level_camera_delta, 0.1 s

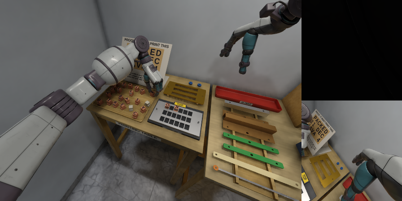R 343 233 459, 0 100 0, -5 0 100, 119, tips 21 -14 152, 30 130 154, 6 130 155. L 13 456 512, 0 100 -1, -74 0 67, 13, tips 21 -35 153, 23 -82 155, 9 -55 93. Base. Head -3 46. Camera 490, 0 72 70, 100 0 0

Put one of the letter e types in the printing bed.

R500500500t500500500 L500500500500500500495t500495500i500504500m500500500 B500500500
